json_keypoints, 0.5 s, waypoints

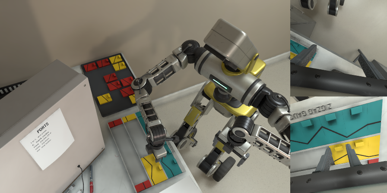R 474 -29 42, 1 0 -100, 34 94 1, 38. L 309 209 197, 0 0 -100, 0 100 0, 110. Base. Camera 872 309 1176, -42 -44 -80, -72 69 1
{"right": {"points": [472.4, -30.0, 161.5, 464.2, -56.6, 41.3, 483.6, -2.2, 41.8]}, "left": {"points": [309.2, 208.7, 316.8, 309.4, 273.6, 196.8, 309.4, 143.6, 196.8]}, "base": [0.0, 0.0, 0.000]}

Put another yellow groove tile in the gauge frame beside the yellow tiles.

{"right": {"points": [434.7, -103.0, 193.0, 426.5, -131.2, 73.1, 445.8, -76.7, 72.9]}, "left": {"points": [309.1, 208.7, 316.8, 309.3, 273.6, 196.8, 309.3, 143.6, 196.8]}}
